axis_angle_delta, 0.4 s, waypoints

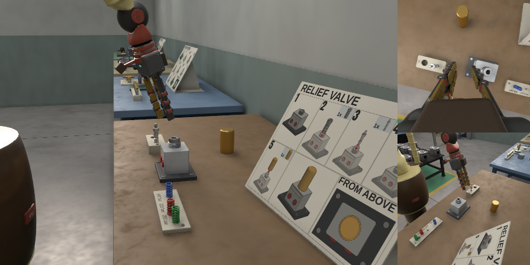R 528 229 1009, 28 13 -95, 42 -91 0, 39. Camera 554 -854 1250, 6 96 -27, 100 -6 0

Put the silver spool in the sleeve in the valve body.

position: -3.6 11.4 -2.2; rotation: -0.40 0.74 0.53 21.2; gripper: 3.6
